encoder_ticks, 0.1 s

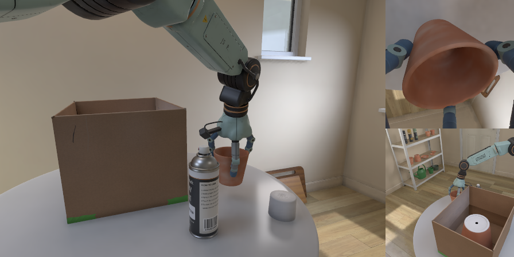R joints 11 55 49 17 50 -42, 719 -95 118, 32 13 -94, 86 37 34, 87, tips 0 -54 147, 44 25 146, -42 24 147. Torso joints 230. Camera 106 -259 337, 89 41 -21, 42 -91 0
2173,2673,2611,2237,2618,1566,87,0,-54,147,44,25,146,-42,24,147,230

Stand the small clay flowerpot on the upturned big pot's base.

2172,2643,2632,2234,2626,1570,72,0,-41,146,26,15,143,-25,15,144,230
